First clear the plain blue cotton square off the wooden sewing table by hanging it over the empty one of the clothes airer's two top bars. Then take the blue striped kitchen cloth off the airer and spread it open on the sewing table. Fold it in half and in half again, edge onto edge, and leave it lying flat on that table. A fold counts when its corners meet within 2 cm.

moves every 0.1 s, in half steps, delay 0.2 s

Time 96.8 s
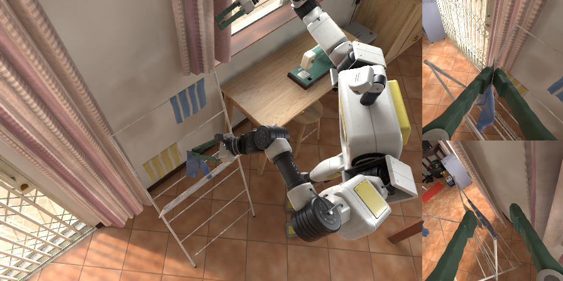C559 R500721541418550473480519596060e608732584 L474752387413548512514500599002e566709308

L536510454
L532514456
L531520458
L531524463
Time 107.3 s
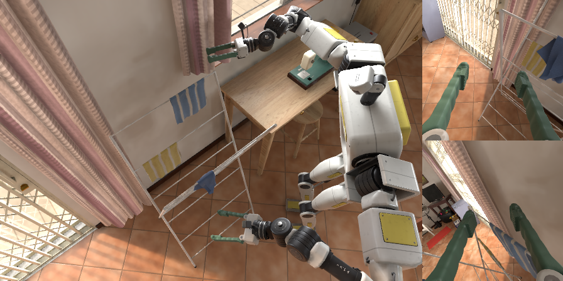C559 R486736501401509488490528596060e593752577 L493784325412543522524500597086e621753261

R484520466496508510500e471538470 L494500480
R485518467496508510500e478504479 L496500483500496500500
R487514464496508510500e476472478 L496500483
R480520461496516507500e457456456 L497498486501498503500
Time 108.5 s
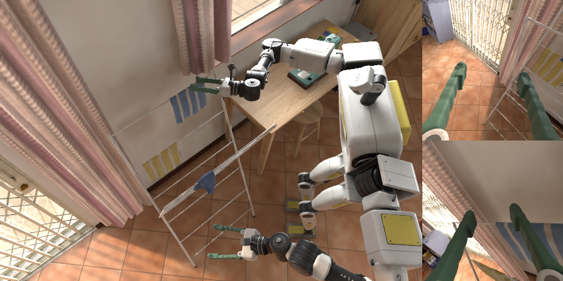C559 R471751480405512528530533590060e567768541 L490784315411542517519500598090e624754261

R483514520501524472500
R486512522498522473500
R488512523498522473500
R486512522499522471500
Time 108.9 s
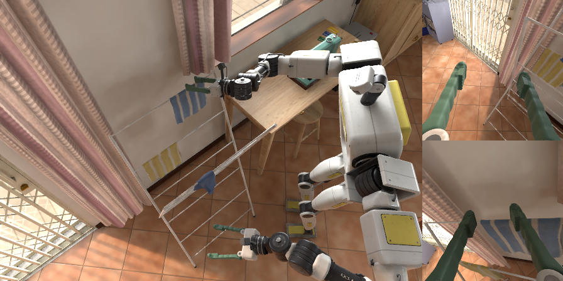C559 R467755485418534546554522581060e561773522 L490784315411542517519500598090e624753261

R484510521499522471500
R487512518500522474500
R489510517500520477500
R490508515500514481500
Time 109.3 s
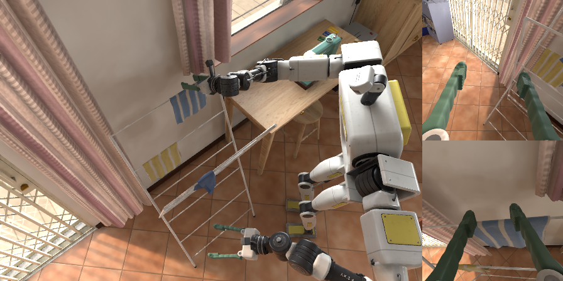C559 R464758490436551557570510570060e558767508 L490784315411542517519500598090e624753261

R494504510499508487500
R499502506500506493500
hold
hold
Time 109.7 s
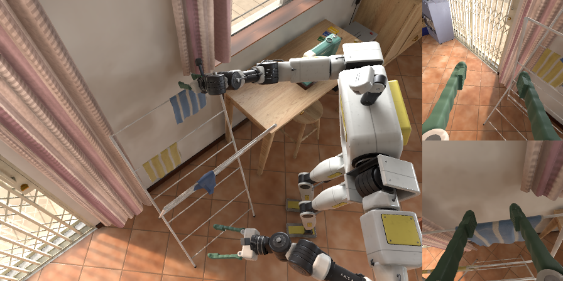C559 R462760492449559563578500563060e557761502 L490784315411542517519500598090e624753261

hold
R499504502
R494520510
R489538521
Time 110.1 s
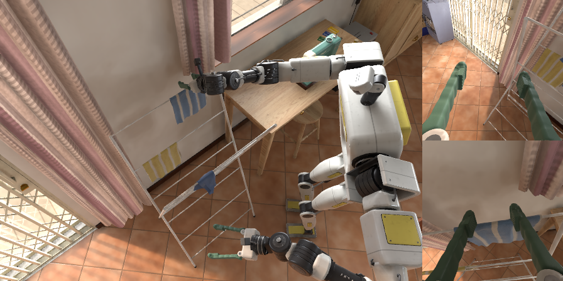C559 R462760492450559563578499562060e557761501 L490784315411542517519500598090e624753261

R490544520 L500500500
R493538512
R497532505
R499530502
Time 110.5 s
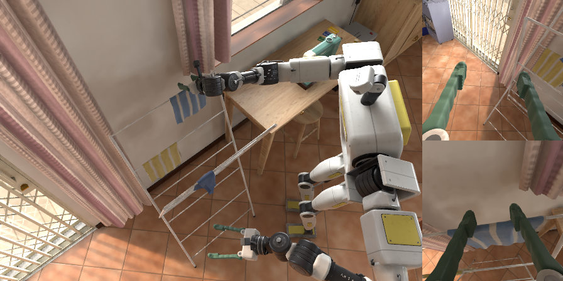C559 R460767496450559563578500562060e558766505 L490784315411542517519500598090e624754261

R500518500
hold
hold
R500504500500500500490
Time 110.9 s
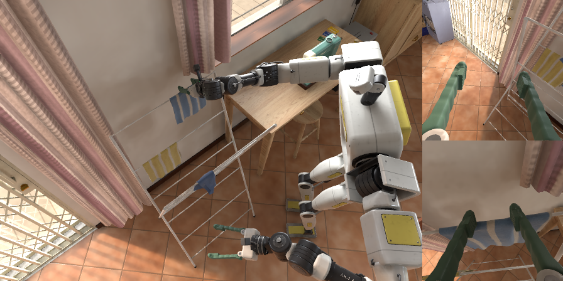C559 R460772496449559563578500563060e558768505 L490784315411542517519500598090e624753261

R500506500500500500490
R500506500500500500490
R499504502500500500490
R499504502498500499490
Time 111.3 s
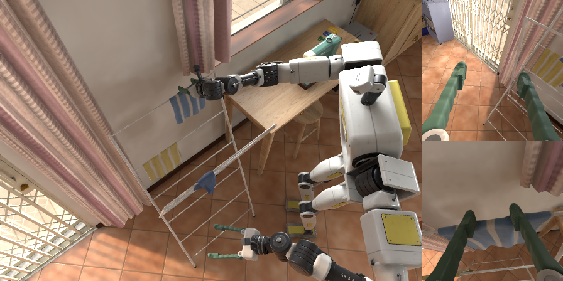C559 R460773496449559563578500563051e558768505 L491784315411542517519500598090e624753261

R499504502498500499490
R499504502500500500490
R499504502500500500490
R499502502500500500490
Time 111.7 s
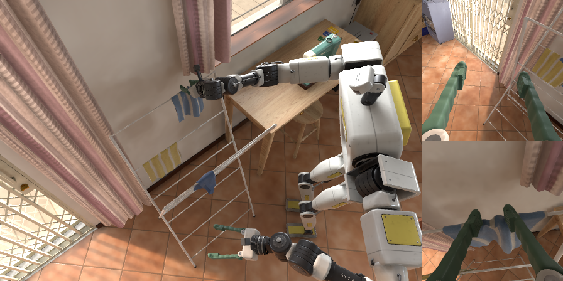C559 R460773496449559563578500563037e558769506 L490784315411542517519500598090e624753261

R497502501500500500490
R497502501500500500490
R499502502500500500490
R500500500500500500494
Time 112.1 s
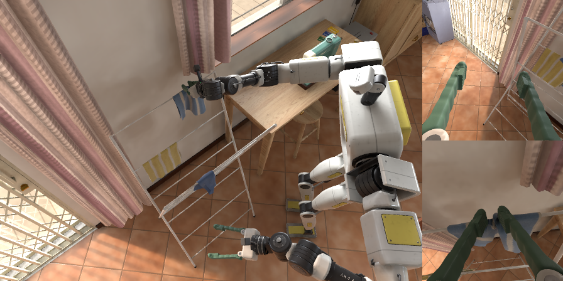C559 R460773496449559563578500563017e558769505 L490784315411542517519500598090e624753261

R500500500
R500500500500500500495
hold
R501490498502500501500
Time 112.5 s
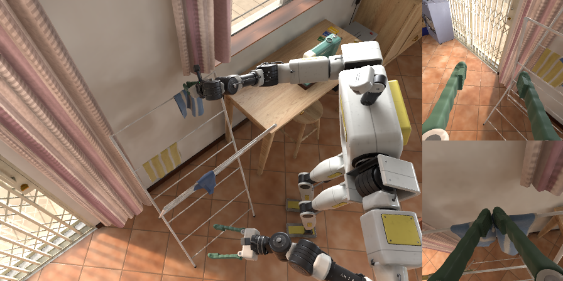C559 R460773496449559563578500563002e558769506 L490784315411542517519500598090e624753261

R502470497503500502500
R502452497505500503500
R505446496504500505500
R506448494504500505500
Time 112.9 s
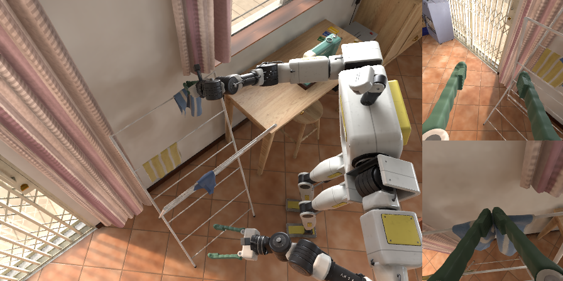C559 R460769496449557564578500563001e558766505 L490784315411542517519500598090e624753261

R503452495505500503500
R502464497503500502500
R501484498502500501500
hold
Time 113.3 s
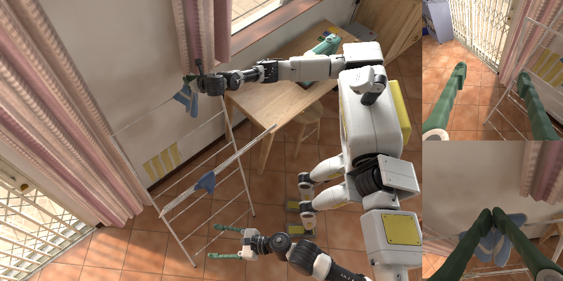C559 R461758495447554566578500563001e557760504 L490784315411542517519500598090e624753261

hold
hold
hold
hold
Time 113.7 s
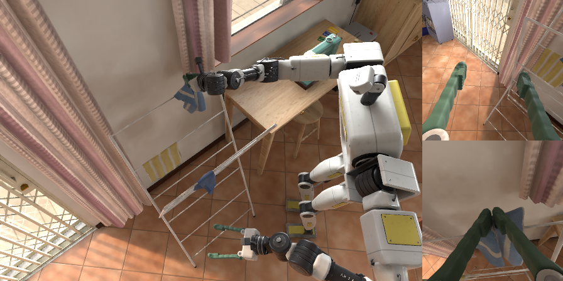C559 R461757495447553566578500563001e557760504 L490784315411542517519500598090e624753261

hold
hold
hold
hold
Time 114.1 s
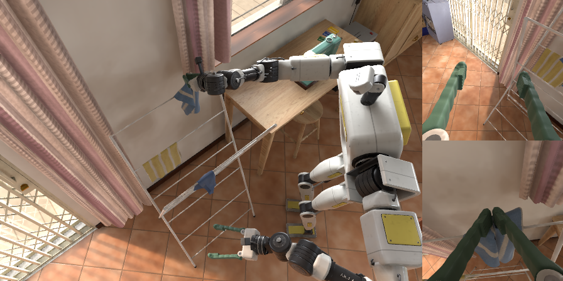C559 R461757495447553566578500563001e557760504 L490784315411542517519500598090e624753261

hold
hold
hold
hold
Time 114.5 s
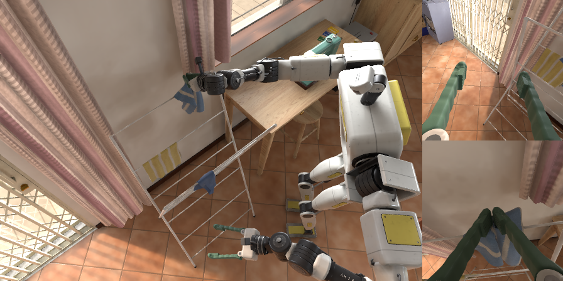C559 R461757495447553566578500563001e557760504 L490784315411542517519500598090e624753261

hold
hold
hold
hold
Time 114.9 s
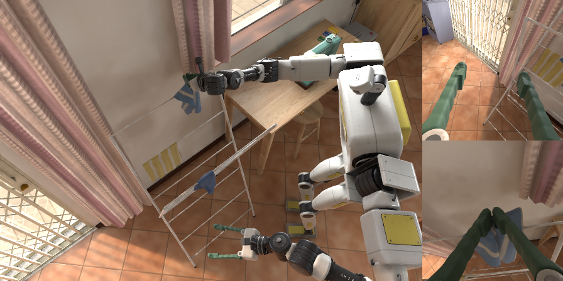C559 R461757495447553566578500563001e557760504 L490784315411542517519500598090e624753261

hold
hold
hold
hold
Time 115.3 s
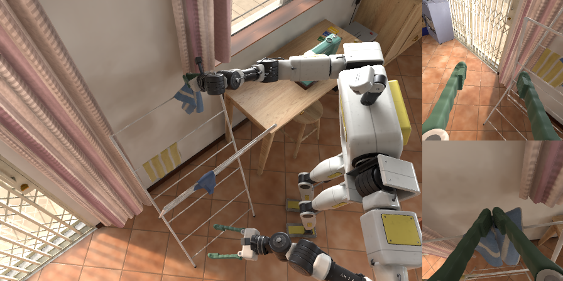C559 R461757495447553566578500563001e557760504 L490784315411542517519500598090e624753261

hold
hold
hold
hold
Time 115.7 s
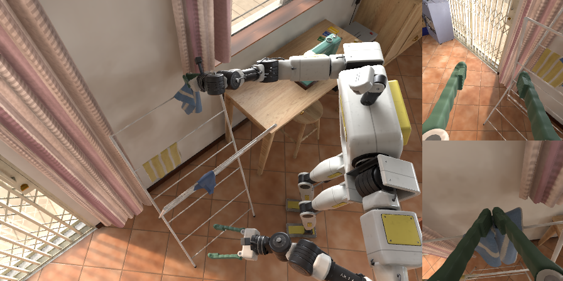C559 R461757495447553566578500563001e557760504 L490784315411542517519500598090e624753261

hold
hold
hold
hold
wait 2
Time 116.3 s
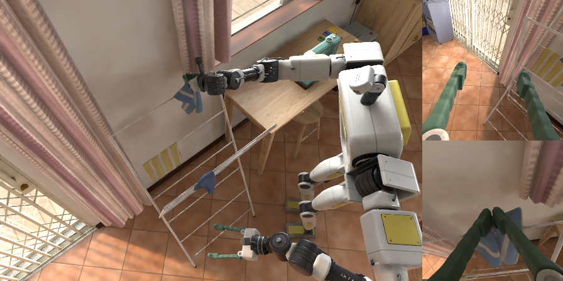C559 R461757495447553566578500563001e557760504 L490784315411542517519500598090e624753261

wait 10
R501476506502498501500
R501452513505498503500
R504426519506498506500
R507408523507496507500
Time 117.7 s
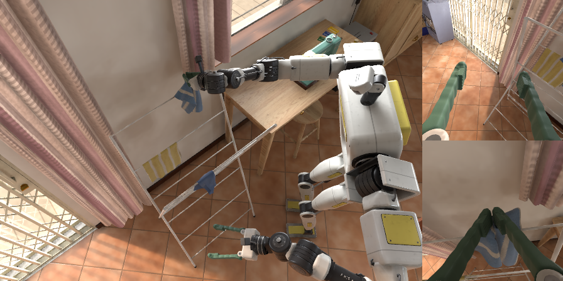C559 R461752496446552566577500563001e557758505 L490784315411542517519500598090e624753261

R507396526507494507500
R506396528507496507500
R507396526509496508500
R512396529509494508500
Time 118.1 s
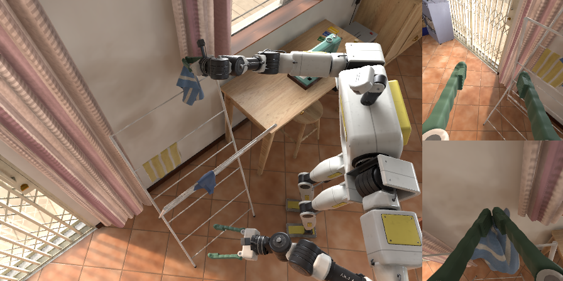C559 R463731502441545567575500566001e557748509 L490784315411542517519500598090e624753261

R526404538511490509500
R541416544510488511500
R557438552510488511500
R571458556510486511500e511544568
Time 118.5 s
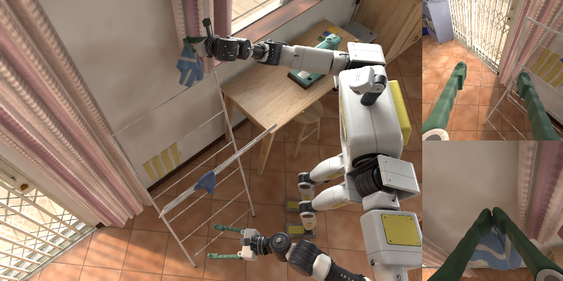C559 R468710509433536565570500571001e559742517 L490784315411542517519500598090e624754261

R580480557508484510500e514566568
R584494558506484509500
R587504557507486507500
R587510557507488507500
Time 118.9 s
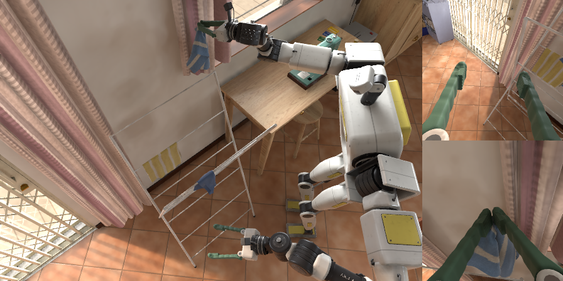C559 R485704521423527558560501580001e562755532 L490784315411542517519500598090e624754261

R583520559506490509500
R579530562505492508500
R574544563506496506500
R568556561505502503500
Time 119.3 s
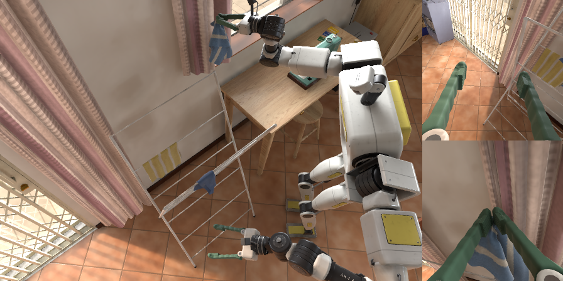C559 R504707534416518551552501585001e568773542 L490784315411542517519500598090e624754261

R560566559503506502500
R553574559502510501500
R547582558502512501500
R544584558502512501500
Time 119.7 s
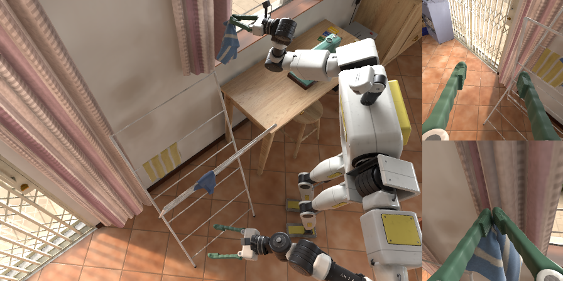C559 R518721547417514554554500584001e580790552 L490784315411542517519500598090e624754261

R542584557500512500500
R540584556500514500500
R541584554500514500500
R541584554502512501500
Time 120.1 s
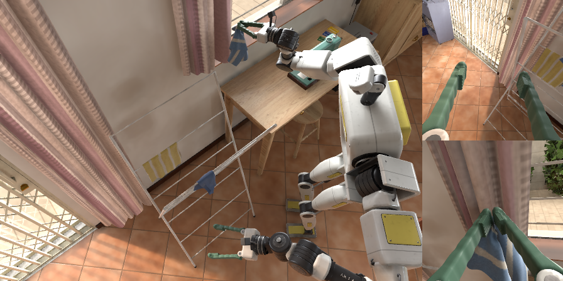C559 R527739559422512562562499578001e601802566 L490784315411542517519500598090e624754261

R541584554500512500500
R543584555500514500500
R540584556500514500500
R540584556500512500500
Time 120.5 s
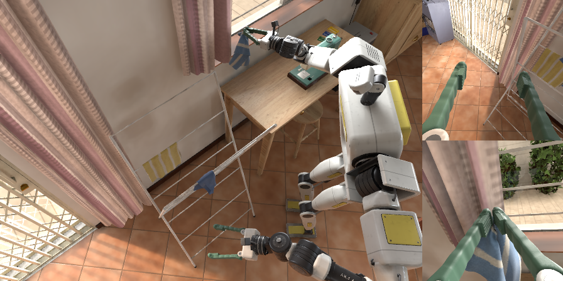C559 R536757572428511569569499572001e629803580 L490784315411542517519500598090e624754261

R540584553497512501500
R540584553496512500500
R536588556493512496500
R533590556491510492500
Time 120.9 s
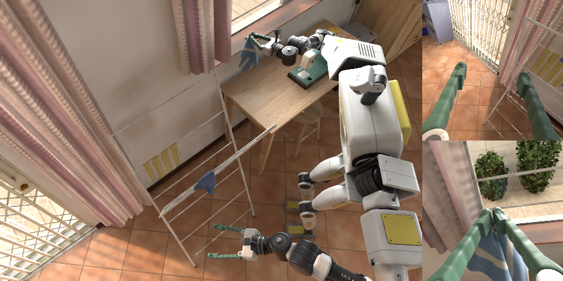C559 R544773582434509574575500567001e647791590 L490784315411542517519500598090e624754261

R528588553488508490500e545486504
R526584549486506489500e541514495
R523586550482504487500
R520584550479504484500
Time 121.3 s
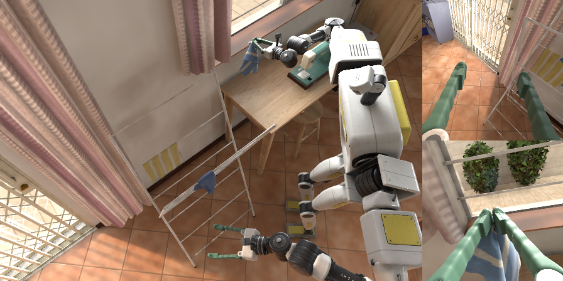C559 R551792594439517577578500562001e658777594 L490784315411542517519500598090e624754261

R517582548478502482500
R516580546477500481500e542590463
R513578546476500482500e522612450
R513584546474498481500e503592454
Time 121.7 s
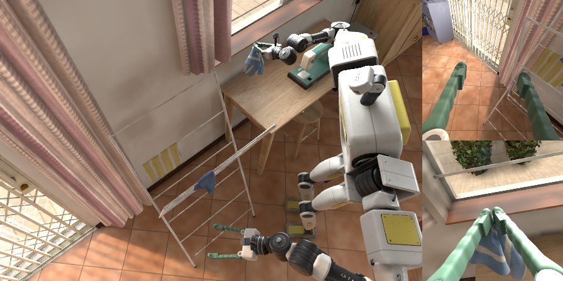C559 R556811605444538573579499561001e669787590 L490784315411542517519500598090e624754261

R513586546473498479500e493548477
R515582545473498479500e492512495
R512568538478500482500
R510552530484500488500
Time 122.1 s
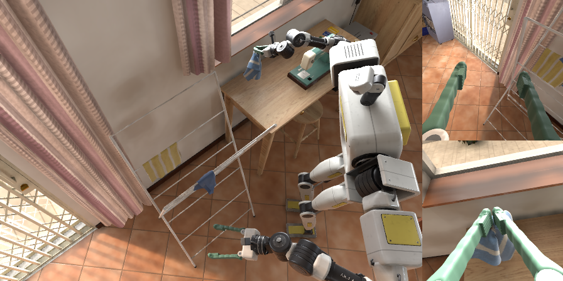C559 R558827614449557564578500562001e670799584 L490784315411541517519500598090e624754261

R505526518490500494500
R503512507
hold
hold
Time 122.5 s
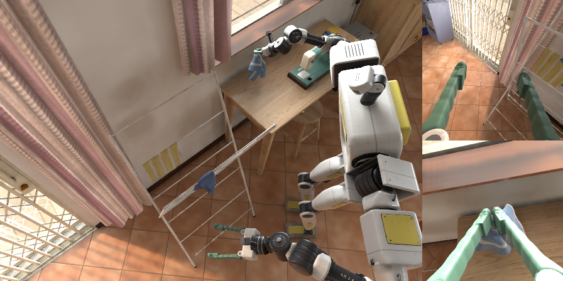C559 R560836620454568557578500563001e669799584 L490784315411542517519500598090e624754261

hold
hold
hold
hold
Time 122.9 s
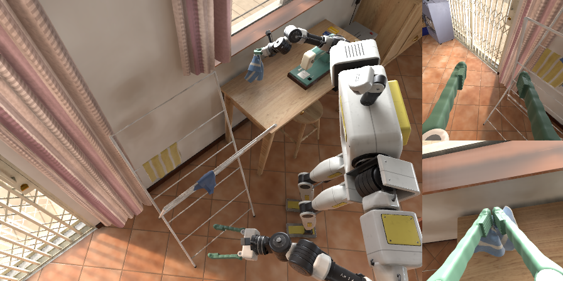C559 R560837620454568557578500563001e669799584 L490784315411542517519500598090e624754261

hold
hold
hold
hold
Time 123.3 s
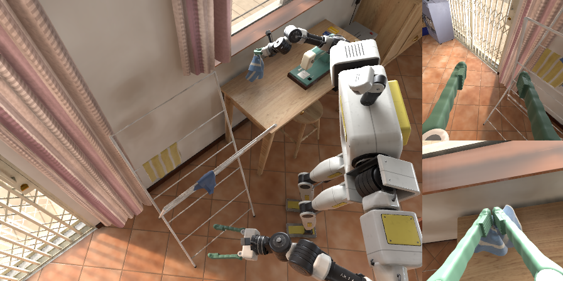C559 R560836620454568557578500563001e669799584 L490784315411542517519500598090e624754261

hold
hold
hold
hold
